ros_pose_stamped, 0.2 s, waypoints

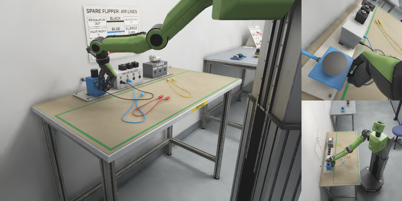R 582 -347 905, 33 26 -91, -62 -67 -41, 6, tips 13 35 124, 26 56 126, 4 54 125, -10 43 56. Base. Camera 278 670 1245, 5 -93 -37, -100 -5 -1
pose: {position: {x: 0.5824, y: -0.3469, z: 0.9046}, orientation: {x: -0.907, y: 0.364, z: -0.105, w: 0.187}}
gripper: {position: 0.0058}
thumb: {thumb_x: 0.0130, thumb_y: 0.0346, thumb_z: 0.1238}
index: {index_x: 0.0258, index_y: 0.0565, index_z: 0.1261}
middle: {middle_x: 0.0043, middle_y: 0.0544, middle_z: 0.1252}
ring: {ring_x: -0.0100, ring_y: 0.0426, ring_z: 0.0561}
base: {forward: 0.0000, left: 0.0000, turn_left: 0.000}

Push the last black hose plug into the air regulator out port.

pose: {position: {x: 0.5936, y: -0.3514, z: 0.9081}, orientation: {x: -0.906, y: 0.362, z: -0.113, w: 0.189}}
gripper: {position: 0.0000}
thumb: {thumb_x: 0.0182, thumb_y: 0.0622, thumb_z: 0.1120}
index: {index_x: 0.0207, index_y: 0.0397, index_z: 0.1191}
middle: {middle_x: 0.0051, middle_y: 0.0408, middle_z: 0.1180}
